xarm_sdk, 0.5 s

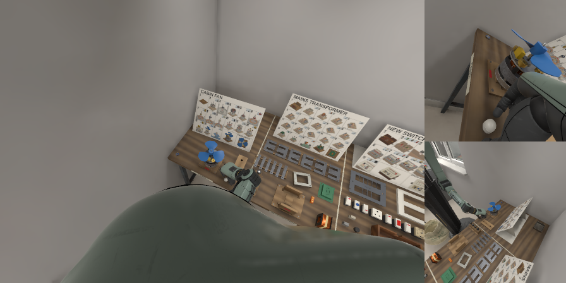R 425 -213 19, 0 0 -100, 94 34 0, 25, tips 19 26 148, 19 87 149, 8 54 84, -14 48 77. Base. Head -17 57. Camera 96 -21 1001, 52 -16 -84, -30 -95 0
arm.set_servo_cartesian([425.3, -213.2, 18.5, -180.0, 0.0, 109.6])
arm.set_gripper_position(183)
arm.move_thumb(19.5, 26.2, 148.2)
arm.move_index(19.5, 86.7, 149.2)
arm.move_middle(8.3, 53.6, 83.7)
arm.move_ring(-13.6, 48.2, 76.6)
base.move(0.0, 0.0, 0.0)
head.move(-17.3, 57.3)

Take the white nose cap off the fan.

arm.set_servo_cartesian([425.3, -213.3, 37.2, -179.9, 0.0, 109.6])
arm.set_gripper_position(123)
arm.move_thumb(20.4, 34.1, 148.0)
arm.move_index(20.3, 81.1, 149.1)
arm.move_middle(8.3, 52.3, 89.4)
arm.move_ring(-13.6, 48.5, 78.9)
